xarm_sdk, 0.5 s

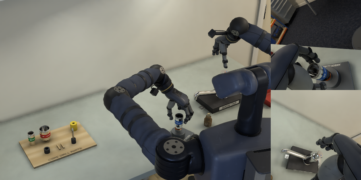R 640 -160 1171, 0 0 -100, 100 0 0, 96, tips 15 -12 123, 21 106 124, 4 106 125, -13 107 122, -28 104 102. L 537 48 966, -2 1 -100, 50 86 0, 46, tips 15 -17 124, 24 -77 126, 6 -77 126, -10 -40 65, -22 -40 57. Camera -918 562 2101, 82 -19 -54, -23 -97 -1
right.set_servo_cartesian([640.2, -160.4, 1170.7, -180.0, 0.0, 90.0])
right.set_gripper_position(850)
right.move_thumb(15.0, -12.0, 123.1)
right.move_index(21.1, 105.6, 124.2)
right.move_middle(4.0, 106.2, 125.3)
right.move_ring(-12.5, 106.7, 121.6)
right.move_little(-28.1, 104.4, 102.2)
left.set_servo_cartesian([537.3, 48.0, 966.2, -179.8, -1.0, 149.8])
left.set_gripper_position(404)
left.move_thumb(15.1, -16.5, 124.3)
left.move_index(24.1, -77.4, 125.8)
left.move_middle(6.4, -77.0, 125.6)
left.move_ring(-9.7, -40.0, 64.6)
left.move_little(-21.8, -40.5, 57.4)

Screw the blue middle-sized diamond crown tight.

right.set_servo_cartesian([640.0, -160.4, 1170.7, -180.0, 0.0, 90.0])
right.move_thumb(14.9, -11.9, 123.1)
left.set_servo_cartesian([536.8, 47.0, 967.9, -179.3, -0.7, 202.1])
left.set_gripper_position(405)
left.move_thumb(14.9, -16.2, 124.3)
left.move_ring(-9.8, -40.2, 66.2)
left.move_little(-21.1, -39.2, 59.5)
